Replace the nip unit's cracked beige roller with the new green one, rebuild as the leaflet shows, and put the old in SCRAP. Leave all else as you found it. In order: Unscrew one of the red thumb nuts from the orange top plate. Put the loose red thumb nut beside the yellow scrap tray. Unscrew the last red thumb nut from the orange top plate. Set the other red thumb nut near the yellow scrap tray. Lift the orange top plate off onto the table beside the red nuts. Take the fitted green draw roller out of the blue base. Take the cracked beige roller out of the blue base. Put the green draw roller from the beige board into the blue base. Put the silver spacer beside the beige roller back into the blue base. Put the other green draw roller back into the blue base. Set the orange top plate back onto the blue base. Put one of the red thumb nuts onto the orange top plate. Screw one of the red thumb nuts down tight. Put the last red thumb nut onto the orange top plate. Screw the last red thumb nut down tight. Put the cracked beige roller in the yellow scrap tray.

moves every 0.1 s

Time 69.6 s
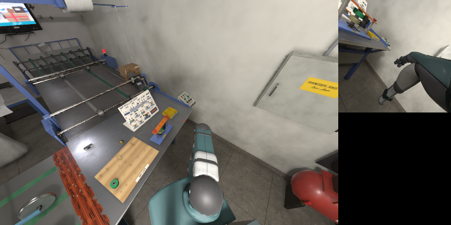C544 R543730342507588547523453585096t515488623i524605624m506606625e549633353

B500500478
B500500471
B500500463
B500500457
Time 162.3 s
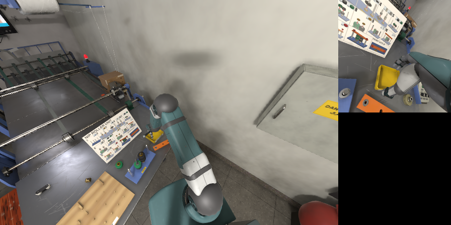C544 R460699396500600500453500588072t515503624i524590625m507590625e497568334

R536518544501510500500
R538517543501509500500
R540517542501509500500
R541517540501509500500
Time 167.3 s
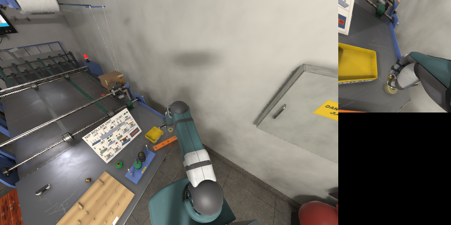C544 R488715424500600501474499597013t515531624i524557625m507560626e512590351

R457480464499490500500
R458480462499490500500
R459480461499490500500t501515495
R460479460499491500500
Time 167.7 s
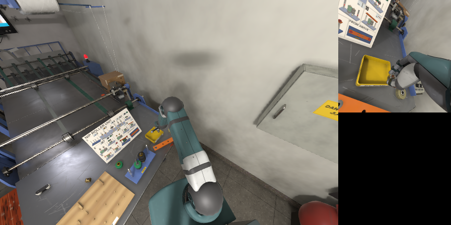C544 R472706409500600501461499592013t515531624i523557625m506560626e504579344

R462479458500491500500
R464477456500490500500
R466477455499490500500
R467479454499490500500
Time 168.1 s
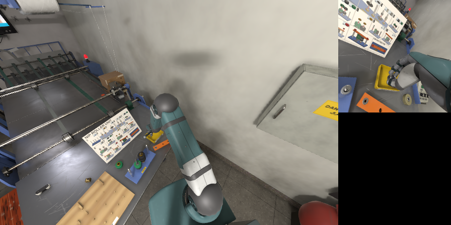C544 R458697391500600501449499586012t515531624i523557625m506560626e497568334

R468484452499490500500
R470490449499489500500
R473494446500489500500
R475496445500489500500
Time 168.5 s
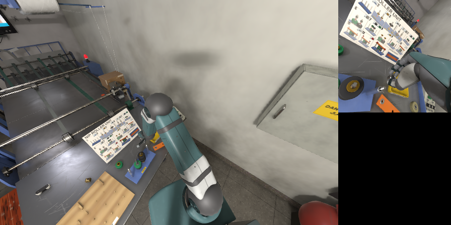C544 R447693370500600501436499577012t515531624i523557625m506560626e491560324

R477495444499489500500
R481495442499489500500
R484496443500489500500t500515495m500491496
R487504449500489500500
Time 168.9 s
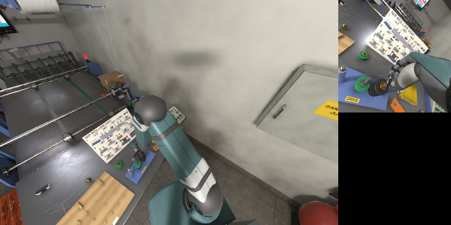C544 R441691348500600501425499566013t515531624i523557625m506560626e487556314

R490513458499491500500
R493516475
R496513490
R498509498
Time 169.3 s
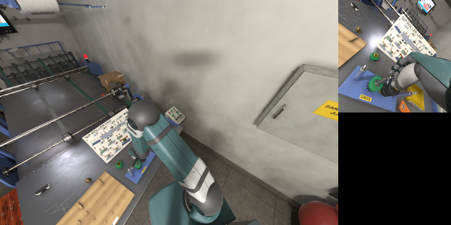C544 R439697339500600500421500561013t515531624i523557625m506560626e481558311

R500506499
R500503499
R500502500
hold
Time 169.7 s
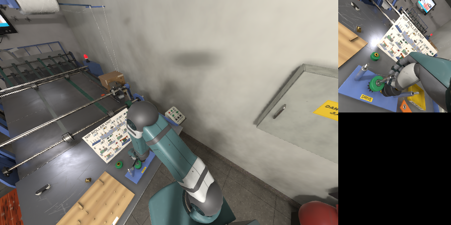C544 R439698339500600500421500561013t515531624i523557625m506560626e480560312

R500501500
hold
hold
R498500500500499500500
R497500499
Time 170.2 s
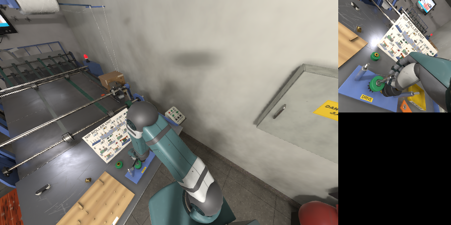C544 R438699339500600500421500561013t515531624i523557625m506560626e480560312

R497501499
hold
R500502500
R500502500
